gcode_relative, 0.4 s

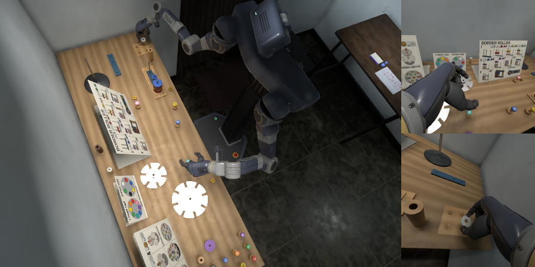R 336 -678 70, 7 15 -99, 96 -30 3, 14, tips 15 26 125, 15 67 125, 6 45 65, -10 42 58, -21 40 53. L 443 203 266, 2 -69 -73, -100 -3 0, 43, tips 15 -7 124, 16 -86 125, 6 -43 74, -10 -40 66, -21 -39 59. Base. Camera 656 430 1393, -26 -26 -93, -89 44 13

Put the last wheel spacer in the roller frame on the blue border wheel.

T1 G91 G1 X-5.9 Y69.2 Z53.2 A0.3 B0.4 C16.0 S0.1
T2 G91 G1 X5.2 Y83.7 Z-31.7 A3.4 B0.1 C15.8 S42.8
